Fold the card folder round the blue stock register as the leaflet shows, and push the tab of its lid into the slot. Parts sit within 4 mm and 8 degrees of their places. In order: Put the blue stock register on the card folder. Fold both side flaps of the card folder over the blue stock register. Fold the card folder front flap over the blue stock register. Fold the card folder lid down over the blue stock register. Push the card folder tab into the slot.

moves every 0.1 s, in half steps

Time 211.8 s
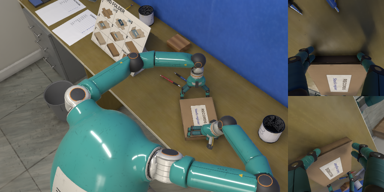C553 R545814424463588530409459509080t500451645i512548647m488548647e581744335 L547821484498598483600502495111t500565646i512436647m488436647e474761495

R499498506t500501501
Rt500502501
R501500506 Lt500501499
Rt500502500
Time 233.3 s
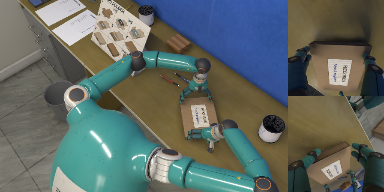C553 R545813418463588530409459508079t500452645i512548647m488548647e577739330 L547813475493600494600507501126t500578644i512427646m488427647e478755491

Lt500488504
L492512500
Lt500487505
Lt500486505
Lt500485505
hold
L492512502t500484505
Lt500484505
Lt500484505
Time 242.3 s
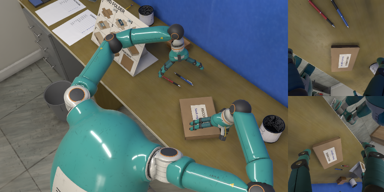C553 R551780412465591521407463506126t500425646i512575647m488574647e571730324 L530785495511598482599489503126t500602626i512397629m488398629e451745511

hold
hold
hold
hold
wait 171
done
